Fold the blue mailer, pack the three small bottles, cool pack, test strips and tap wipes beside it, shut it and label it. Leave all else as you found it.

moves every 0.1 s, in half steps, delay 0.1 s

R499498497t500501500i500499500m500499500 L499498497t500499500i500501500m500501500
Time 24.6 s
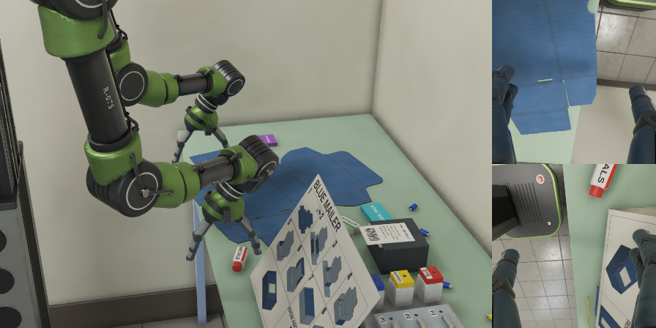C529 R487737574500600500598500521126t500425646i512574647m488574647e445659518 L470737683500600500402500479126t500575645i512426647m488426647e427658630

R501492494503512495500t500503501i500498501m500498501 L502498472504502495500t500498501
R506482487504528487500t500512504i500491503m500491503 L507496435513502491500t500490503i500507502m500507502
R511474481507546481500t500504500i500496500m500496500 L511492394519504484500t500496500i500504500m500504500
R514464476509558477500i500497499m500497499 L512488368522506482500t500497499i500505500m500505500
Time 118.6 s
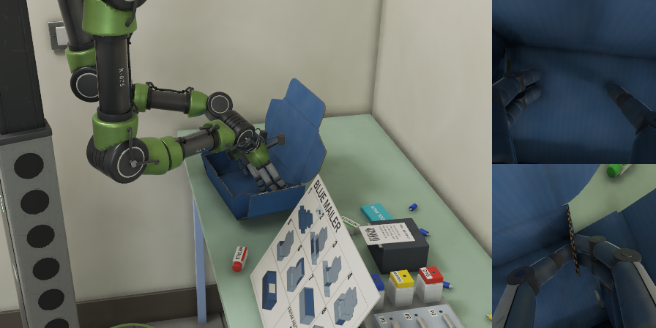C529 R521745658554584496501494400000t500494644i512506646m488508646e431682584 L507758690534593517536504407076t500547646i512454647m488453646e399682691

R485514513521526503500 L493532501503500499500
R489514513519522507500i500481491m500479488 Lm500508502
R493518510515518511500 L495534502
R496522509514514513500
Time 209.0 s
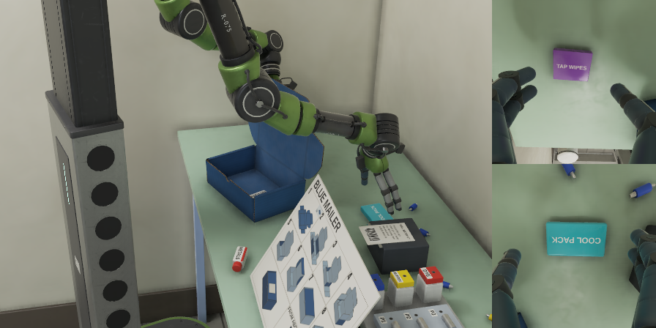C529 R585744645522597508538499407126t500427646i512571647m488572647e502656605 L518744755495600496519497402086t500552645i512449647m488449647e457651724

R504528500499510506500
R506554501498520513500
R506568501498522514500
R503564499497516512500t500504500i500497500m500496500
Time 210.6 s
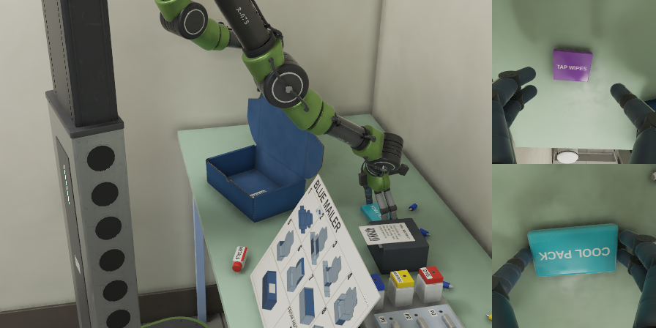C529 R586758645515599504527500404098t500442645i512558647m488557646e517649609 L518745755495600496519497402086t500552645i512449647m488449647e457651724

R499446497504498506500t500499500i500495500
R500430496506496510500t500507501i500497501m500494501
R500438496505496509500t500520500i500488501m500485500
Rt500530498i500481500m500477499
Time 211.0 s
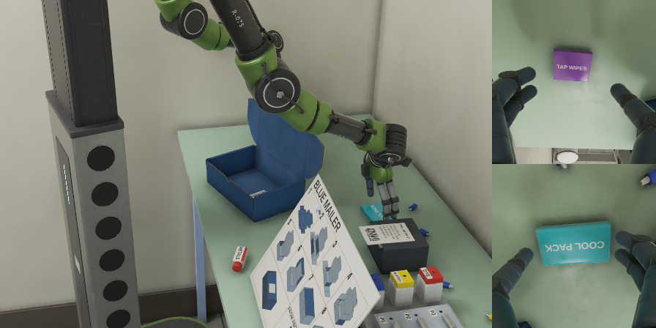C529 R586749645511599507528503404085t500449646i512552647m488551647e511652607 L518744755495600496519497402086t500552645i512449647m488449647e457651724

Rt500500499i500500499m500500499
Rt500498500i500498499m500499500
Rt500503501i500496500m500495500
Rt500505500i500496500m500495500
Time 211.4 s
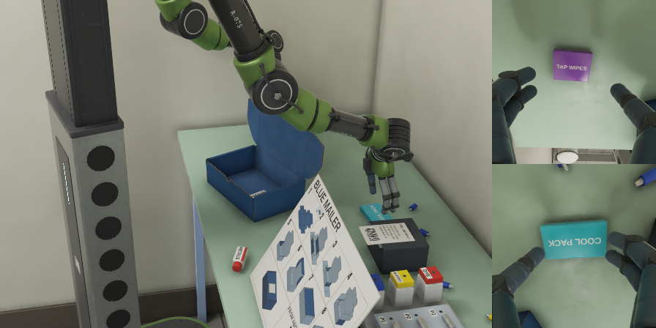C529 R586747645510599507529504404068t500458646i512544647m488543647e511652607 L518745755495600496519497402086t500552645i512449647m488449647e457651724

Rt500505500i500495500m500495500
Rt500505500i500495500m500495500
hold
R498496499t500505500i500495500m500495500
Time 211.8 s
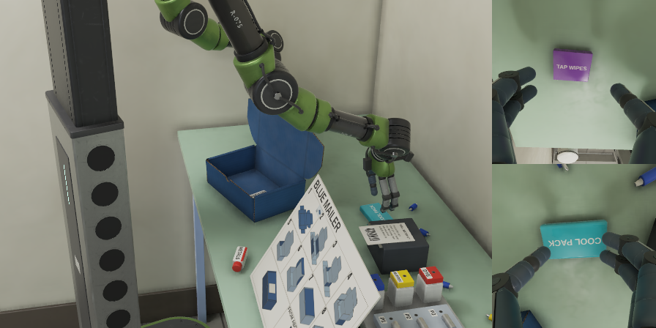C529 R586747645510599507529504404054t500466646i512538647m488536647e511652607 L518744755495600496519497402086t500552645i512449647m488449647e457651724

Rt500505500i500495500m500495500
Rt500505500i500495500m500495500
Rt500505500i500495500m500495500
Rt500505500i500494500m500495500
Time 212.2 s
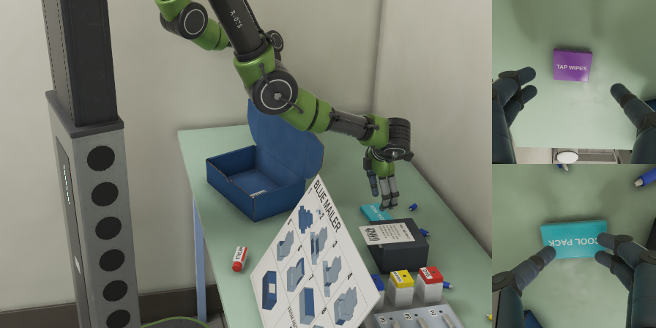C529 R586747645510599507529504404043t500471646i512533647m488530647e511652606 L518745755495600496519497402086t500552645i512449647m488449647e457651724

Rt500505500i500494500m500494500
Rt500505500i500494500m500494500
Rt500506500i500494500m500494500
Rt500505500i500494500m500494500
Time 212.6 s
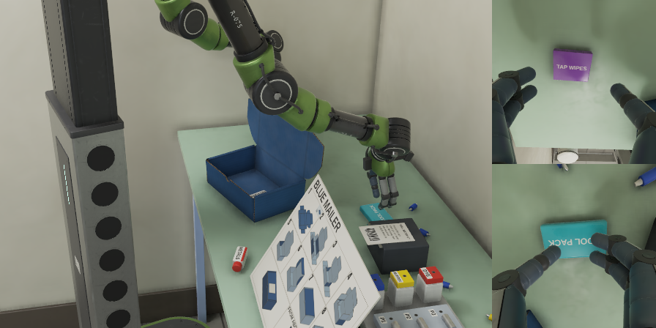C529 R586747645510599507529504404030t500478646i512526647m488524647e511652606 L518744755495600496519497402086t500552645i512449647m488449647e457651724

Rt500503499i500497499m500497499
R496494498t500499500i500497500m500499500
R496492500499502497500t500492500i500504500m500506500
R496488500t500485500i500511500m500513500
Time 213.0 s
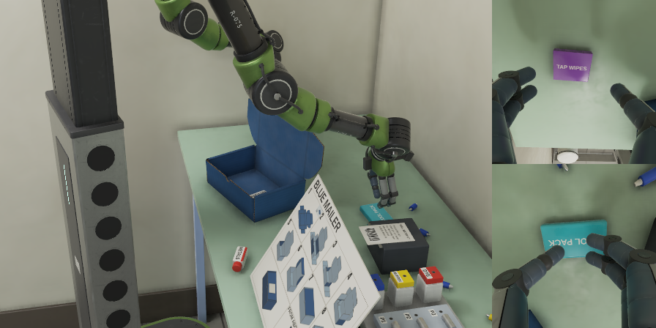C529 R586746645510599507529504404027t500478645i512523647m488522647e510653606 L518745755495600496519497402086t500552645i512449647m488449647e457651724

R496488500497502496500t500493500i500505500m500506500
R498486499t500490500i500510500m500510500
R498486499497502496500t500496500i500505500m500505500
R498486499498502495500t500488500i500512500m500512500
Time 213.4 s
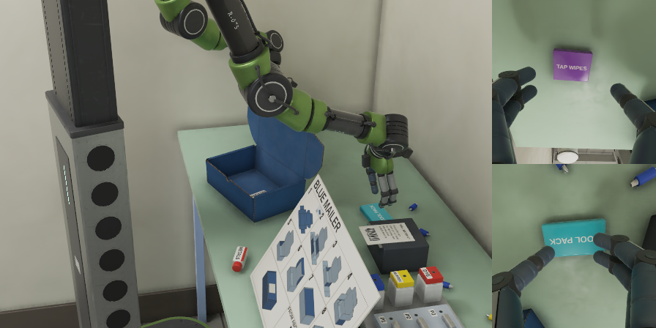C529 R586745645512599506528502404050t500466646i512533647m488533647e508654606 L518745755495600496519497402086t500552645i512449647m488449647e457651724

R497488501t500495500i500505500m500505500
R497488501498502495500t500489500i500511500m500511500
R498488499t500484500i500516500m500516500
Rt500477500i500523500m500523500
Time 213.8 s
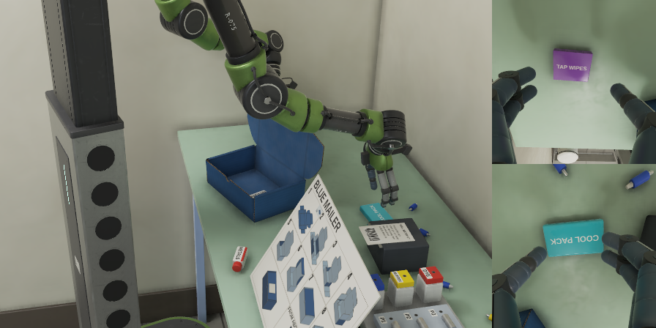C529 R586743645514599504527501404068t500457646i512542647m488542647e506655606 L518745755495600496519497402086t500552645i512449647m488449647e457651724

Rt500474500i500524500m500522500
Rt500482500m500519500
Rt500490499i500511499m500511499
hold
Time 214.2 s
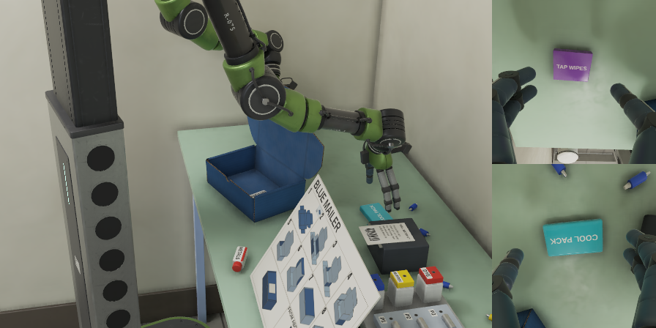C529 R586743645515599504527500404124t500428646i512569647m488570647e505655606 L518745755495600496519497402086t500552645i512449647m488449647e457651724

R498500499
R495524502m500501500
R494552504500498500500
R496572505
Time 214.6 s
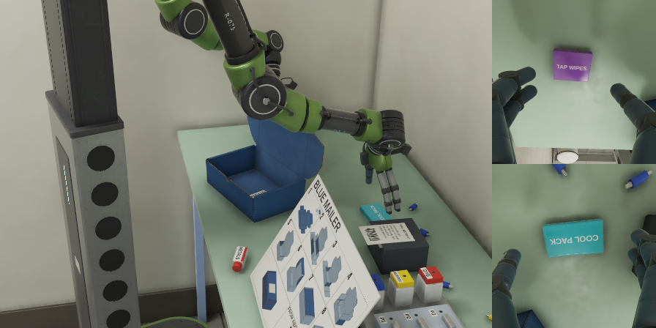C529 R586746645515599504527500404126t500427645i512571647m488572647e506654606 L518744755495600496519497402086t500552645i512449647m488449647e457651724

R498574504t500503500i500498500m500497500
R499560502t500505500i500495500m500495500
R498542499t500505500m500495500
R496524498t500505500i500496500m500495500
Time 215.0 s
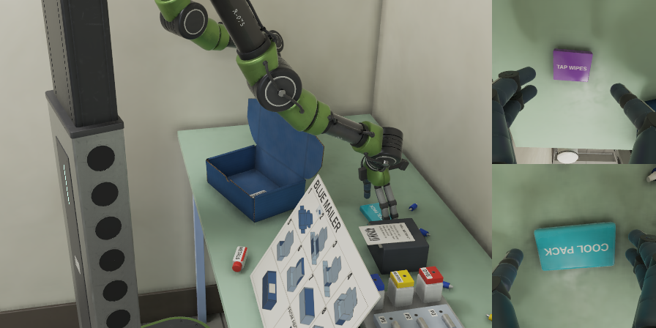C529 R586757646515599504527500404118t500432645i512567647m488567647e515650609 L518745755495600496519497402086t500552645i512449647m488449647e457651724

Rt500505500i500496500m500496500
Rt500505500i500496500m500496500
Rt500505500i500496500m500496500
R499498497t500505500i500496500m500496500
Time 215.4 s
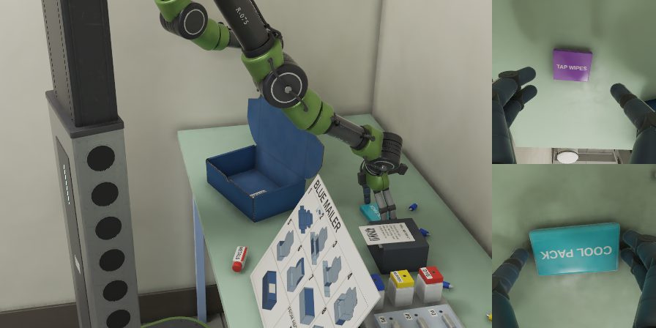C529 R585758645515599504527500404106t500438646i512562647m488562647e516650609 L518744755495600496519497402086t500552645i512449647m488449647e457651724

Rt500505500i500496500m500496500
Rt500505500i500496500m500496500
R498496499t500505500i500496500m500496500
R498488499t500502500i500496500m500496500
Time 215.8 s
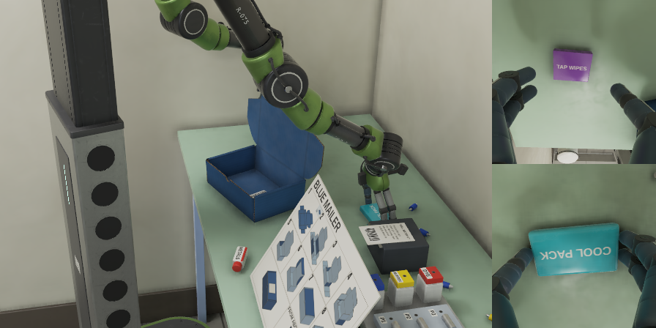C529 R586758645515599504527500404098t500443645i512558647m488558647e516650609 L518745755495600496519497402086t500552645i512449647m488449647e457651724

R498476499t500503500i500498500m500498500
R498452499503498504500t500516501i500490501m500489501
R499430497506496510500t500528499i500481501m500480501
R499434497506496510500t500532498i500476501m500475501
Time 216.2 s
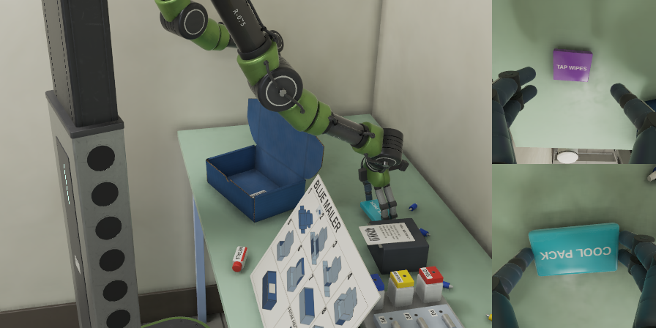C529 R586752645513599506528502404095t500446646i512557647m488557647e512652607 L518745755495600496519497402086t500552645i512449647m488449647e457651724

hold
Rt500531497i500473500m500473500
R498494499
hold
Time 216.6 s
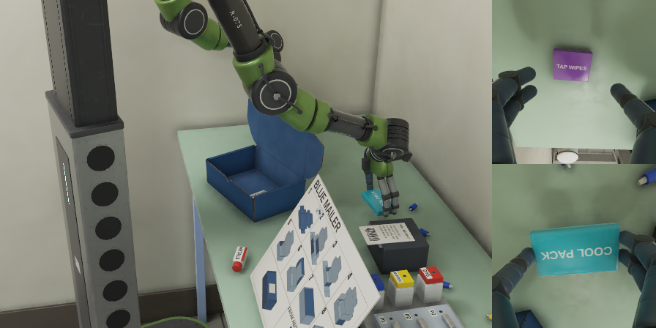C529 R586747645510599508529504405094t500447645i512557647m488557647e511653607 L518745755495600496519497402086t500552645i512449647m488449647e457651724

hold
R466488479500498500500
R430478457502494501500
R396468444500492500500
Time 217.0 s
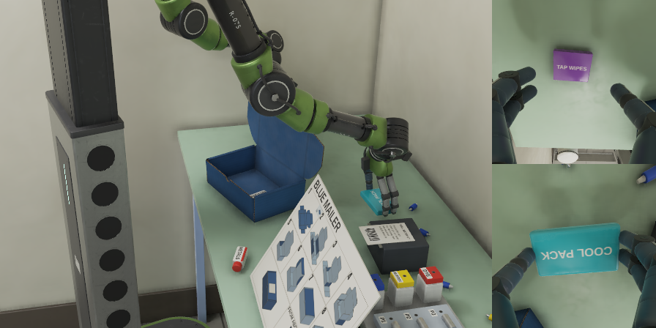C529 R582746643509599508530504405094t500447645i512557647m488557647e505655605 L518745755494600496519497402086t500552645i512449647m488449647e457651724

R381460443501492498500
R370458451497494496500
R363458461495494496500
R359458479495494497500
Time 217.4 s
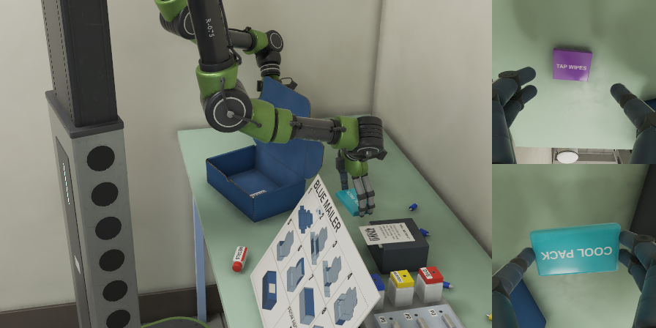C529 R562740635511599507534503406094t500447645i512557647m488557647e481660599 L518744755495600496519497402086t500552645i512449647m488449647e457651724

R358460496494494499500
R356462518494492499500
R356464537496492500500
R357466558498490499500
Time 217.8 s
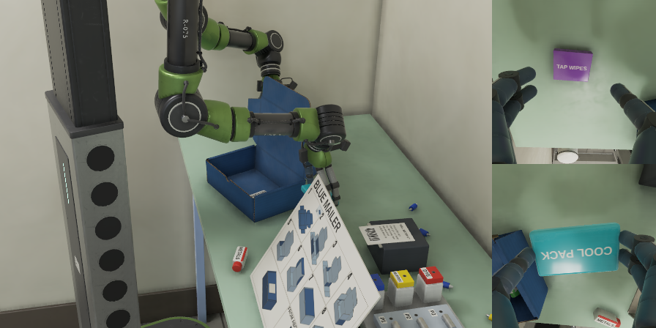C529 R540734636512599504538500407094t500447645i512557647m488557647e459659594 L518745755495600496519497402086t500552645i512449647m488449647e458651724

R363470572500488500500
R370476586502486501500
R375480598505486503500
R382486608507486503500
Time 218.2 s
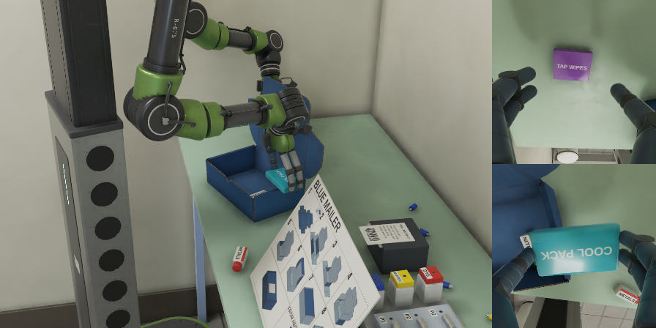C529 R518730649512599505544499410094t500447645i512557647m488557647e451656582 L518744755495600496519497402086t500552645i512449647m488449647e458651724

R389492615512484503500
R397502617512486503500
R406514617512486503500
R418530607510490503500
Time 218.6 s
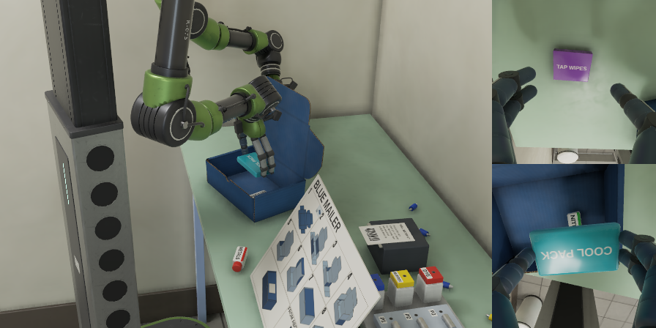C529 R502730668510599510551503414094t500447645i512557647m488557647e460657576 L518744755495600496519497402086t500552645i512449647m488449647e458651724

R431548593508492502500
R454574564503496499500
R473598538497500496500
R488608516495502496500
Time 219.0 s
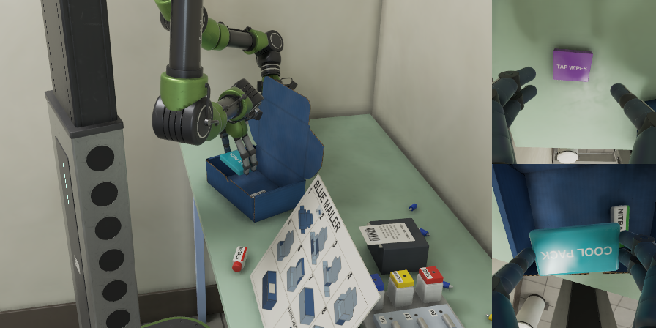C529 R493740680510599512553504416094t500447645i512557647m488557647e467659582 L518745755495600496519497402086t500552645i512449647m488449647e458651724

R495604506495504496500
R497582501
R498558499
R499536497
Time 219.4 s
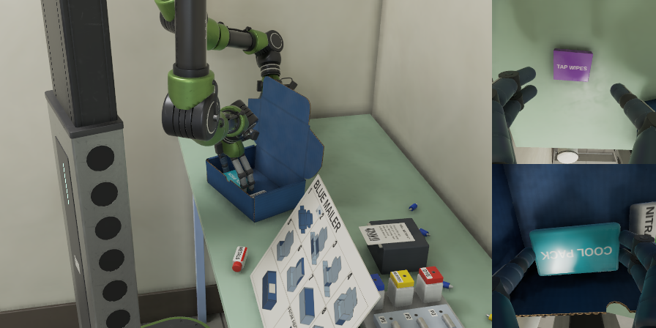C529 R493755681512599509552501415094t500447645i512557647m488557647e470660588 L518745755495600496519497402086t500552645i512449647m488449647e458651724

R499520497t500524499i500480501m500479501
Rt500508501i500493501m500493501
Rt500499500i500501500m500501500
Rt500498500i500502500m500502500
